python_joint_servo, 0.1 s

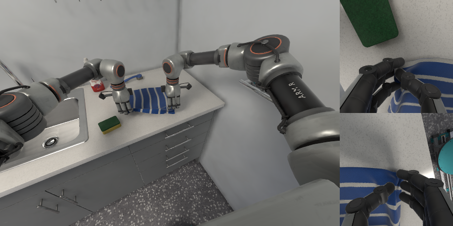R joints 101 24 -123 64 -67 71 38, 662 -187 187, 0 -1 -100, -100 8 0, 8, tips 0 -12 143, 23 9 146, 0 14 147, -23 11 146. L joints 87 9 -92 45 -90 86 34, 686 61 188, 0 0 -100, 100 -4 0, 0, tips 0 7 145, 23 4 143, 0 -9 148, -23 4 144. Torso joints 725. Base. Camera 128 -22 683, 68 -19 -71, -27 -96 0
right.servo_j([1.767, 0.416, -2.141, 1.114, -1.177, 1.232, 0.658])
right.gripper.move(0.008)
right.move_thumb(0.000, -0.012, 0.143)
right.move_index(0.023, 0.009, 0.146)
right.move_middle(0.000, 0.014, 0.147)
right.move_ring(-0.023, 0.011, 0.146)
left.servo_j([1.515, 0.150, -1.613, 0.790, -1.571, 1.498, 0.600])
left.gripper.move(0.000)
left.move_thumb(0.000, 0.007, 0.145)
left.move_index(0.023, 0.004, 0.143)
left.move_middle(0.000, -0.009, 0.148)
left.move_ring(-0.023, 0.004, 0.144)
torso.move(0.725)
base.move(0.000, 0.000, 0.000)

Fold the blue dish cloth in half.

right.servo_j([1.774, 0.417, -2.145, 1.154, -1.184, 1.219, 0.729])
right.gripper.move(0.031)
right.move_thumb(0.000, -0.025, 0.144)
right.move_index(0.023, 0.023, 0.147)
right.move_middle(0.000, 0.024, 0.147)
right.move_ring(-0.023, 0.023, 0.147)
left.move_thumb(0.000, -0.006, 0.139)
left.move_index(0.023, 0.005, 0.143)
left.move_middle(0.000, 0.005, 0.143)
left.move_ring(-0.023, 0.005, 0.143)
